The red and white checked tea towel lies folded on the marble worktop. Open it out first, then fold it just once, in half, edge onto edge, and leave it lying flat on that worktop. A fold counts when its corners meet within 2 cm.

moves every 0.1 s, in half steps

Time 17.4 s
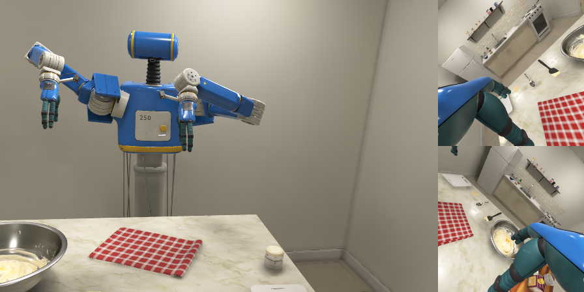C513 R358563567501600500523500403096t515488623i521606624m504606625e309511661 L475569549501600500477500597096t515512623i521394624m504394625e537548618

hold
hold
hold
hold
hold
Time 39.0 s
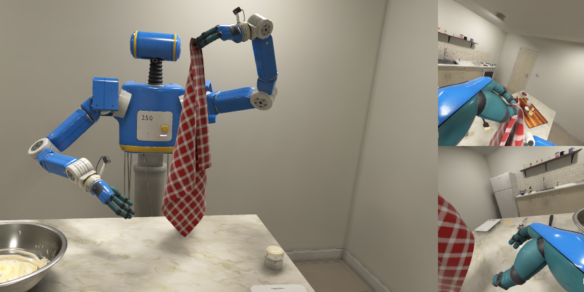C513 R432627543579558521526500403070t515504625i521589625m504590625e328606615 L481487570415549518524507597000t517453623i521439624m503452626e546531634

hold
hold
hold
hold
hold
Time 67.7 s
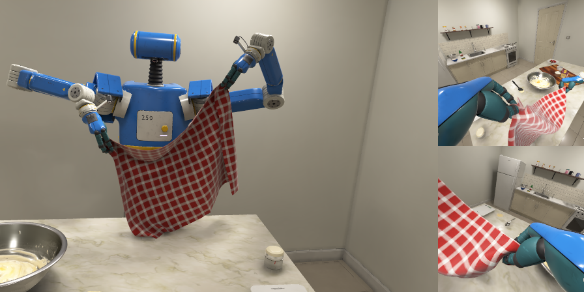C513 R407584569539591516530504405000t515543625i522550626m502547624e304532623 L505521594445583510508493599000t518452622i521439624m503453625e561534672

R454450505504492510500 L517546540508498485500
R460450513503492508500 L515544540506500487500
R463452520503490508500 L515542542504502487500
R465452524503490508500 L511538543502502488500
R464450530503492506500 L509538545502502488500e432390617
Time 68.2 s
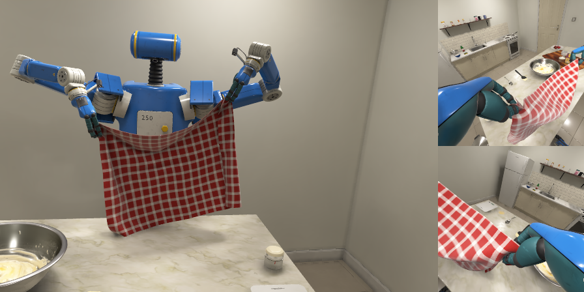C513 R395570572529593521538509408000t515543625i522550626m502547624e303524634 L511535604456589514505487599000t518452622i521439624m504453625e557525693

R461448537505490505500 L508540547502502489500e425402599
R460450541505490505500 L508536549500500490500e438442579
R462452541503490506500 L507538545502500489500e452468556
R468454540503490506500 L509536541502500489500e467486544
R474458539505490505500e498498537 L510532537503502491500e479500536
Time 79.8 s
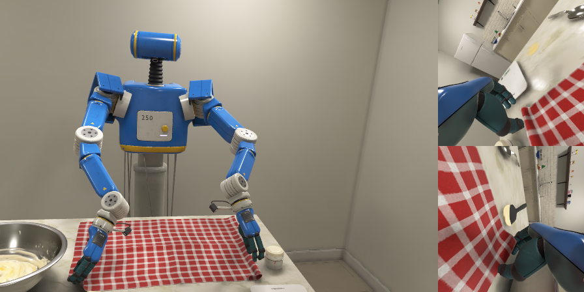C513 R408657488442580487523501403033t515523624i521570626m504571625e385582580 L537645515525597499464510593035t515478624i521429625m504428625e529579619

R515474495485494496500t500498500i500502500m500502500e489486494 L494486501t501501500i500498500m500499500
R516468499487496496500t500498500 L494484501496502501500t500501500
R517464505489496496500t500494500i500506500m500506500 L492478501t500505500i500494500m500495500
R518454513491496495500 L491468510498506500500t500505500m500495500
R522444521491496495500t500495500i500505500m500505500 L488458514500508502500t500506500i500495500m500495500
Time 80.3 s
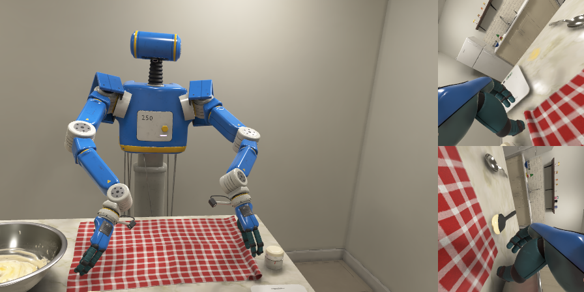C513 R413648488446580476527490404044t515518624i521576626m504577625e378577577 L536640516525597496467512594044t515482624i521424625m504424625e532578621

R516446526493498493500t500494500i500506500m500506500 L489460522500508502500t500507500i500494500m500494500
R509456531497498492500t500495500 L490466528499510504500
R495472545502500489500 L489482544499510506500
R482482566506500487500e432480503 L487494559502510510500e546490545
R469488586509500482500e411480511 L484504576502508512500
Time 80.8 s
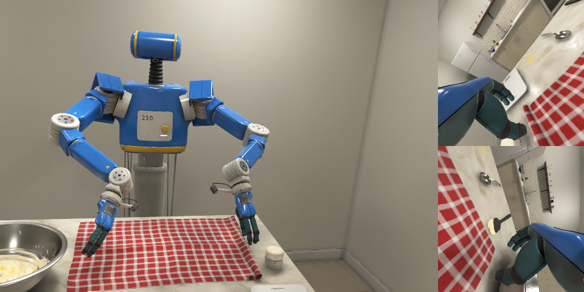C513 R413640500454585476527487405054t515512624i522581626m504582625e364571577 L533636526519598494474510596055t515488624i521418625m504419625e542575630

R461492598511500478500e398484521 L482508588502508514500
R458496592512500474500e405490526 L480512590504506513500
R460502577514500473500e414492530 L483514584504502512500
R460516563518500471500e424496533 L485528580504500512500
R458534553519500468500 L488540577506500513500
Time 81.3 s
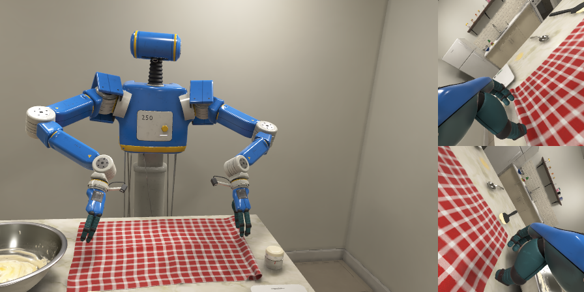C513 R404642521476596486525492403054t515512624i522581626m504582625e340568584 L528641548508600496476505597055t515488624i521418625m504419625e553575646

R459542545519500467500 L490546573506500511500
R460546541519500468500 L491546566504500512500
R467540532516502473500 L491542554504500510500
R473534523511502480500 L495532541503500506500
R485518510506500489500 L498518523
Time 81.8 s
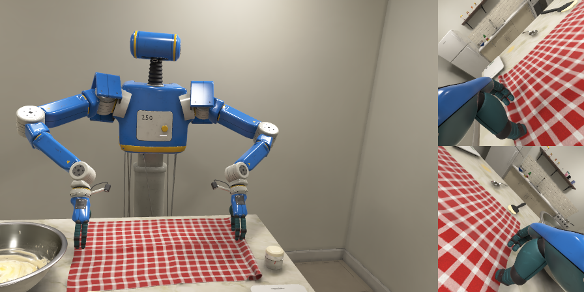C513 R397653530499600499523499403054t515512624i522581626m504582625e326570593 L526652562500600500476500597055t515488624i521418625m504419625e556578657

L499506508
R500498500
L500498500
hold
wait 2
R500500502
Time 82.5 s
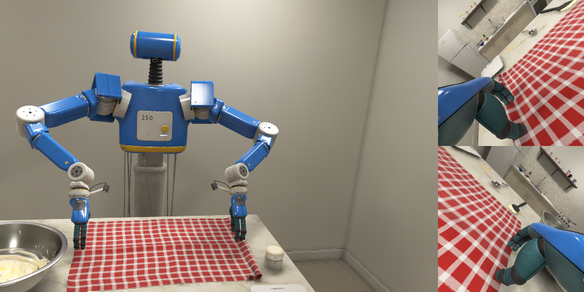C513 R397653530499600500524500403054t515512624i522581626m504582625e325570593 L526653562500600500476500597055t515488624i521418625m504419625e556578658

R502500500
hold
hold
hold
L493504495
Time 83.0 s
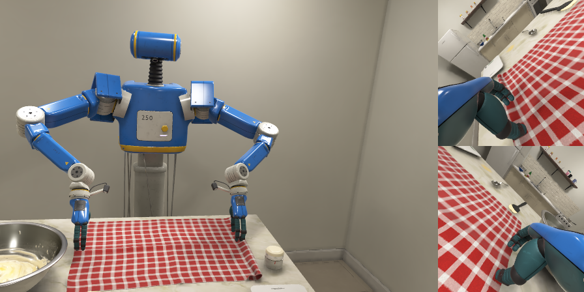C513 R397654529499600500524500403054t515512624i522581626m504582625e326570593 L526653562500600500476500597055t515488624i521418625m504419625e556578658

L490512485
R498498502 L484520478
L484522476
L482524477500500502500
L484520478
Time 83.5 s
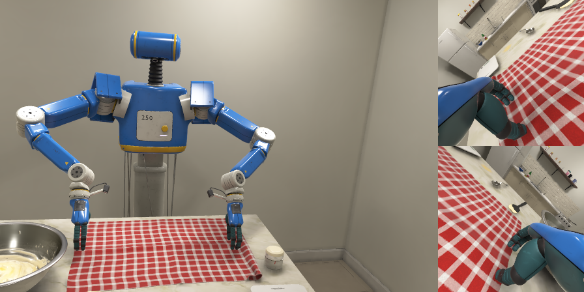C513 R397654529499600500524500403054t515512624i522581626m504582625e326570593 L522658556500600500476500597055t515488624i521418625m504419625e552583652

L488514488
L493506495
hold
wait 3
L500498502
L502498502
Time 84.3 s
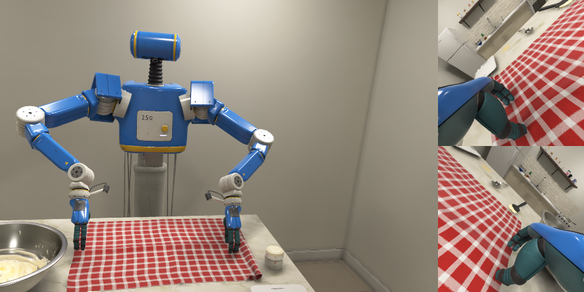C513 R397654529499600500524500403054t515512624i522581626m504582625e326570593 L521660554499600500476500597055t515488624i521418625m504419625e550586650

hold
hold
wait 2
L498500502500502498500
hold
L498502502
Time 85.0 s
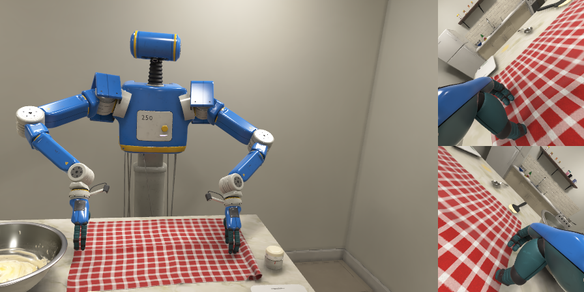C513 R397654529499600500524500403054t515512624i522581626m504582625e326570593 L521661554500600500477500597055t515488624i521418625m504419625e550586650

hold
L500502502
L498502502
L494502501
L488502500500500500500
L482502499
L475502498
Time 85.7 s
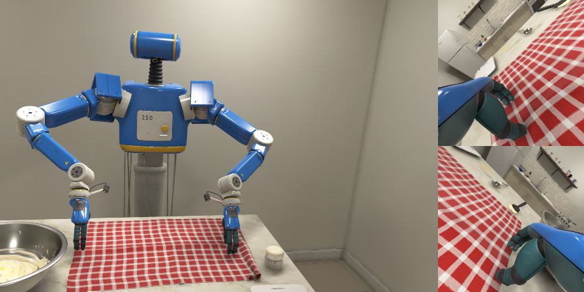C513 R397654529499600500524500403054t515512624i522581626m504582625e326570593 L520661554500600500477501597055t514488624i521418625m504419625e550587649

L471502495m500499501
L469500495t502499501
L469500495i500500501
L466502493t502499500
L466502493
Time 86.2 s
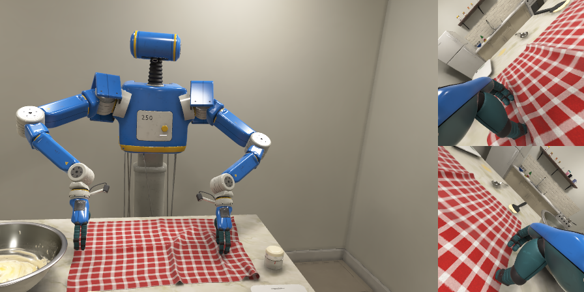C513 R397654529499600500524500403054t515512624i522581626m504582625e326570593 L512661552501600500477500597055t515488625i521418626m504418626e547589646

L467500495i500500499m501499500
L469500497
L473500496i500500499
L477500498t499501500
L486500498
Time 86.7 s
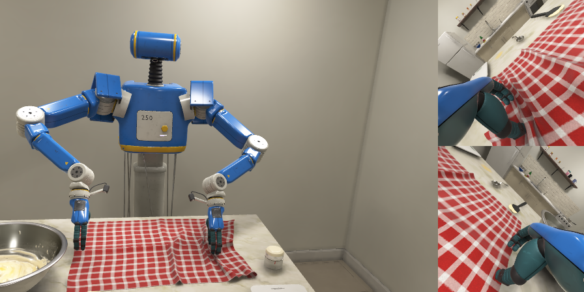C513 R397654529499600500524500403054t515512624i522581626m504582625e326570593 L505661550500600500477500597054t516487624i521418625m505418625e544591643

hold
L496500503
Lm499500500
L498500502
hold
Lm500501500
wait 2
L507500503500498502500
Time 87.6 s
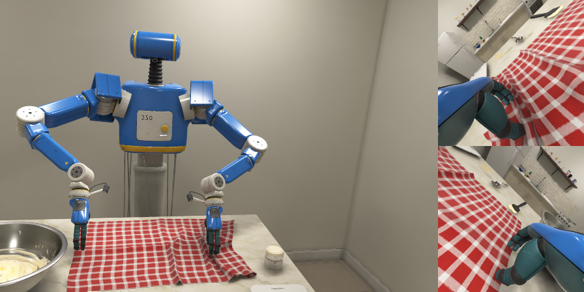C513 R397654529499600500524500403054t515512624i522581626m504582625e326570593 L504661550500600500477500597055t515488624i521418625m504418625e543592643

L513500506
L522500509
L528500510m500500501
L534500511
L538500512
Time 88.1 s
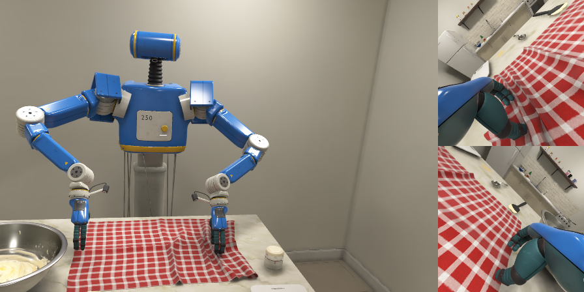C513 R397654529499600500524500403054t515512624i522581626m504582625e326570593 L509661551500600500477500597054t515488624i521418625m504419625e546590646

L538502512
L538502510m500499500
L536500510
L534500511m500498500
L530500509
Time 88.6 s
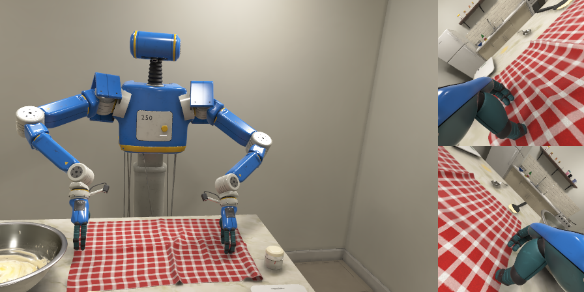C513 R397654529499600500524500403054t515512624i522581626m504582625e326570593 L518661554500600500476500597055t515488624i521418625m504419625e549588650

L524500508
L515500506
L509500505
hold
hold
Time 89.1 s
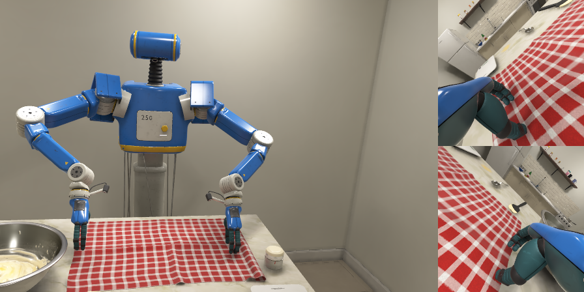C513 R397654529499600500524500403054t515512624i522581626m504582625e326570593 L521661554500600500477500597055t515488624i521418625m504418625e550587651

L502500502m499500501
hold
R502496502
R515486508500496500500 L502490502502502500500
R535472517500490500500 L502476500502506500500
R555458524500482500500e512482486 L501460496500512500500
R568452531500476498500e519478481 L499454496500516500500m501501499
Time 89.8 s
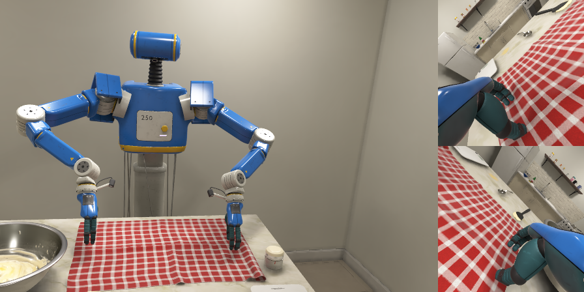C513 R403649532499600500530500405054t515512624i522581626m504582625e327569592 L522657554500600500481500598055t515488624i521418625m503418626e551584651

R579458538502472498500 L499462496500520500500
R584468541502470500500m500499500 L501474494500524498500
R590480542500468500500 L502484489500532498500t500499500i500501500
R597492547500464500500t500501500i500499500 L503488483500540498500t500498500i500502500m500501500
R608498553500458500500m500499500e562508468 L505492479500546498500t500496500i500503500
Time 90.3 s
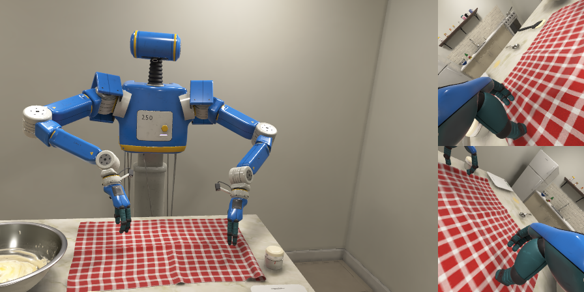C513 R429643543500600500559500419053t515513624i522581626m504581625e336568586 L522651551502600500511499599053t515487624i521420625m504419625e553578649

R617500560500454500500m501500500e571508466 L504492477498552498500t500498500m500502500
R628500566500450500500t500505500i500497500m500499500e584510466 L506490473498558498500t500495500i500503500
R635500571500446498500t500501500i500499500m500498500e600504465 L508492472498560498500t500499500i500501500
R638500573500444498500t500504500i500497500e611500470 L507492470496560499500m500501500
R638502573500444500500t500499500i500499500 L506494473496558499500m500501500
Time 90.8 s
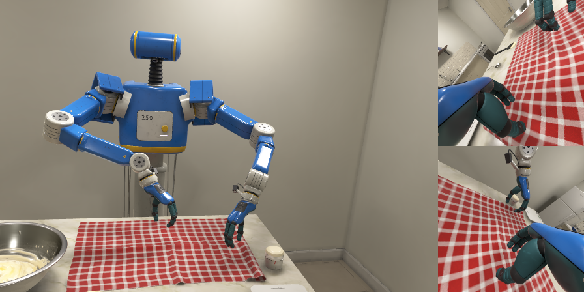C513 R463644560500600500589500455048t515516624i521578626m504579625e359569577 L524650543502600497558501582048t515484624i521422625m504421625e550576641

R636502573500446500500 L502494477498550498500m500501500
R629502570500448498500t500499500m500499500 L501496482498542498500i500501500m500501500
R620502565502450498500 L502496486498532498500t500496500i500502500
R609502557500454498500t500501500i500499500m500499500 L500498490498524500500t500499500i500501500
R593504550500462498500t500504500i500497500m500499500 L499504494500516500500
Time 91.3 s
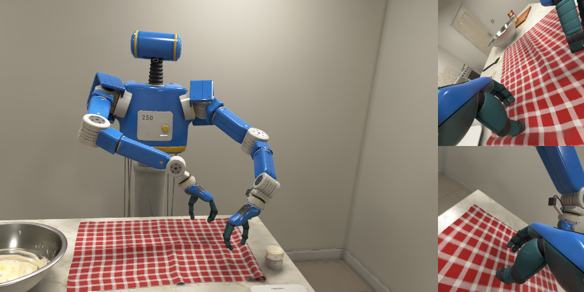C513 R495646576500600500600500498048t515515624i521578626m504578625e390570577 L525650538501600495580502560045t515482624i521423625m504422625e541581632

R580506542500468498500t500501500i500499500 L497508494500512498500
R562512530500474498500e572522529 L497514494500510498500t500501500
R553520526500480498500e564526532 L497518496500510498500
R546532521498484498500 L498522498500508498500
R540540520500486500500 L498522498500506498500
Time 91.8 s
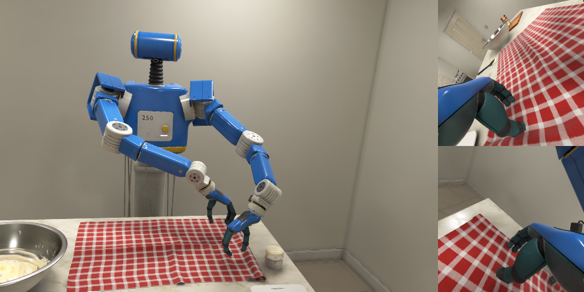C513 R510651583500600500599500517046t515516624i521577626m504578625e409576585 L526655537501600495585502553046t515483624i521423625m504422625e535583627

R531540517500488500500 L498518498500506500500
R520532513500492498500 L498514500
R510518509498496498500
L496500503500500498500
hold
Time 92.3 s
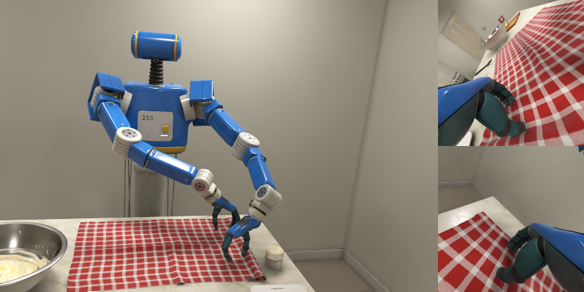C513 R516658585500600500597500523046t515516624i521577626m504577625e416583591 L526659536501600495586502551046t515484624i521423625m504422625e531585624

hold
hold
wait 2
R496496501 L495494505
hold
R496496501
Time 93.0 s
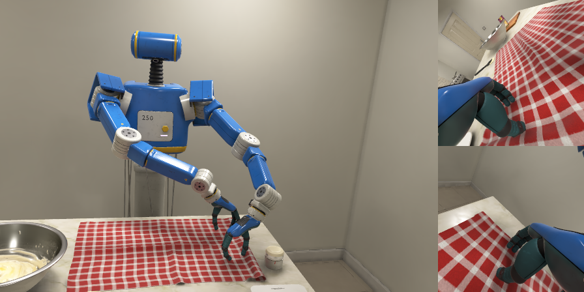C513 R516658585500600500597500523046t515516624i521577626m504577625e416582591 L526658536502600495586501551046t515484624i521423625m504422625e531585624

hold
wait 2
R490506502 L492502501
R484516501500498500500 L490512502
R486516500 L490512502
R492508501 L494508501502500500500
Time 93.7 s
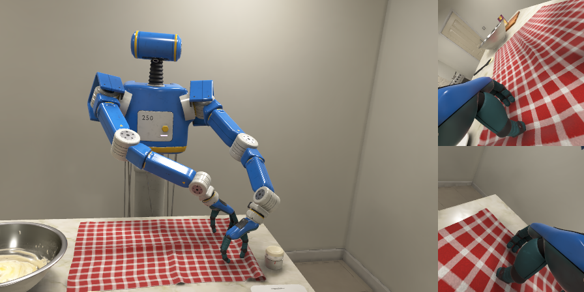C513 R514661585500600500597500524046t515516624i521577626m504577625e415584592 L525661536501600495586501551046t515484624i521423625m504422625e529586623

R496502503
hold
L499502504
hold
R496504503500500500500i499501500 Lt500498500
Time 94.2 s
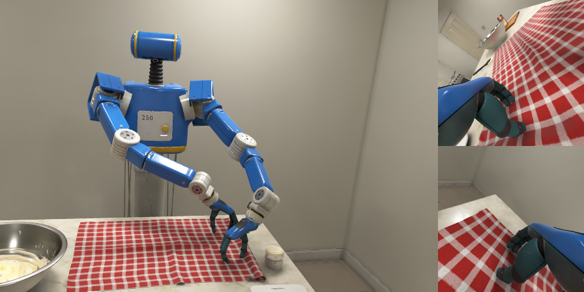C513 R514661585500600500597500524046t515516624i521577626m504577625e415585592 L524661536502600495586501551047t515485624i521423625m504422625e528585622

R496502503t500503500i500496500m500497500 Lt500495500i500503500m500503500
Rt500505500i500495500m500495500 L498504502t500494500i500504500m500505500
R498502500
Rt500504500i500494500m500495500 L498502502i500504500m500505500
Rt500504500i500495500m500495500 L496502503i500504500m500505500
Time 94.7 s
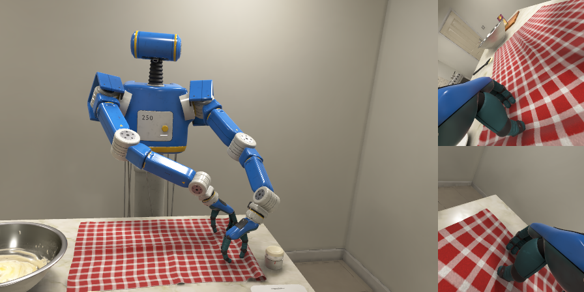C513 R514661585500600500597500524036t515520624i521571626m504572625e415585592 L525661536502600496586501551039t515482625i521428625m505428625e528585621

Rt500504500i500495500m500495500 Lt500495499
Rt500504500i500494500m500495500 Lt500494499i500504500m500505500
R496502501t500505500i500494500m500495500 Lt500494500i500504500m500505500
R496500501t500505500i500494500m500495500
Rt500505500i500494500m500495500 L499504504t500496500i500504500m500505500
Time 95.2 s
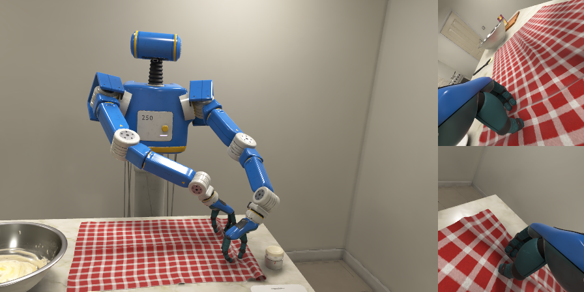C513 R514661585500600500597500524025t515524625i521564626m504564625e415585592 L524661536501600495586501551029t515477624i521432625m505435625e528585621

Rt500505500i500494500m500495500 L499504504t500495500i500504500m500505500
R498502502t500506500i500494500m500495500 Lt500495500i500504500
Rt500506500i500494500m500495500 Lt500494500i500504500m500505500
Rt500506500i500494500m500495500 L498502502t500493500i500504500m500505500
Rt500506500i500493500m500495500 Li500504500m500505500
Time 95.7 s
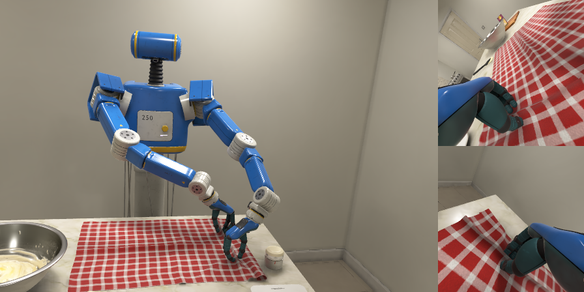C513 R514661585500600500597500524009t515531625i521554626m504556625e415585592 L525661536502600496586501551018t515474625i521439625m505443625e528585621

Rt500507500i500493499m500495500 Lt500492499i500504500m500505500
Rt500507499i500493498m500495500 Lt500492499i500504500m500505500
R498502500t501508500m500495500 Lt500492499i500504500m500505500
Rt501503499m500495500 Lt500494500i500505500m500505500
Rt501507498m500498499 Lt500495500i500505500m500505500
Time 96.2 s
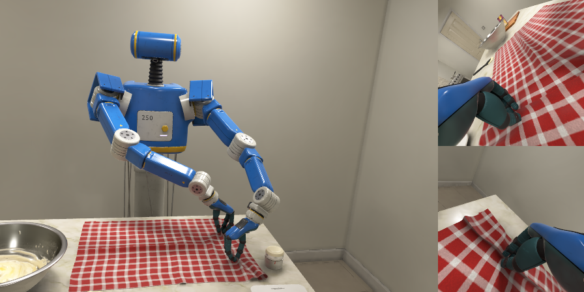C513 R514661585500600500597500524000t515535626i522550625m504550626e415584592 L524661536501600495586501551004t515466625i521445625m505450626e528585621

R498502500t502522492i498487494m500493496 L499504504t500495500i500505500m500504500
Rt504534485i497479490m501490494 Lt500493500i500505500
Rt505538481i496476487m501488493 Lt500493499i500505499
L496504503t500491499i500506499
L496504503i500503499
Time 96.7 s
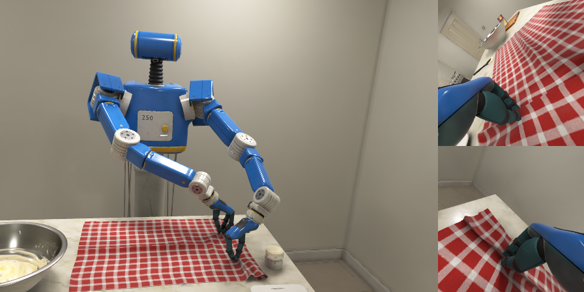C513 R514661585500600500597500524000t515536625i522548625m506550625e415585592 L525661536502600495586501551000t515464626i521449626m504451626e528585621

L496502503t501484495i499508497m500505497
R496502503 Lt503471487i498517492m500510494
Lt505460479i497524487m501514492
Lm502512493
hold
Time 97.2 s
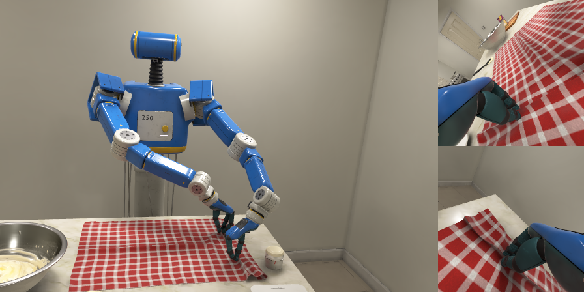C513 R514661585500600500597500524000t516537625i522548625m506550625e415585592 L524661536501600495586501551000t515462625i521450626m504455625e528585622

hold
hold
R494488501 L494488503t504462480
R490472502 L490472504
R488454500 L488454500498500500500
R484444501 L484444501
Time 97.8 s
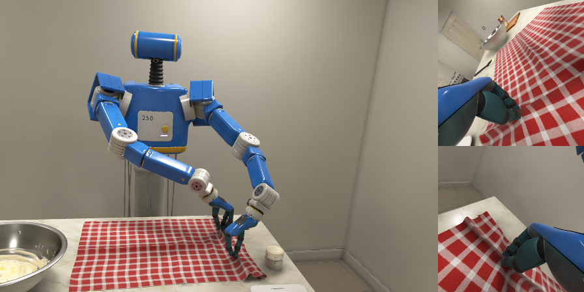C513 R513658584500600500597500524000t516537625i522548625m506550625e412582589 L524658535502600496586501551000t516462625i521450626m504454625e532584624

R482438501 L482436501
R482436501 L482434501
R484438499e482460479 L484438501
R484444499 L486444500
R486456500 L486454500
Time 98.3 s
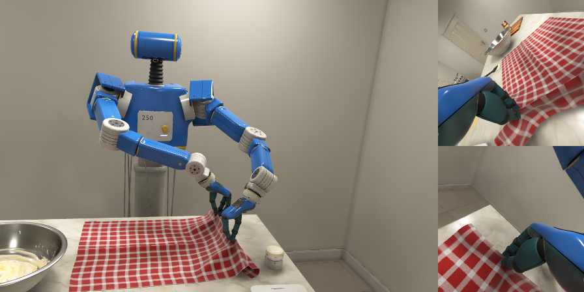C513 R509641584500600500597500524000t516537625i522548625m506550625e406572582 L520641535501600495586501551000t516461625i521450625m504454625e538578627

R490464502502500502500 L490464500
R494478501 L492478501
R496490503500500500500
hold
hold
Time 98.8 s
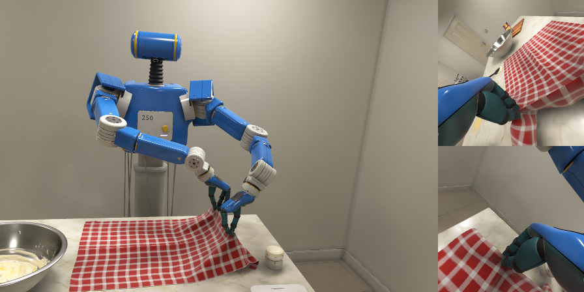C513 R508637583500600500597500524000t516537625i522548625m506550625e405570581 L519637535501600495586502551000t516461625i521450626m504454625e539576627

hold
hold
hold
L496498503
hold
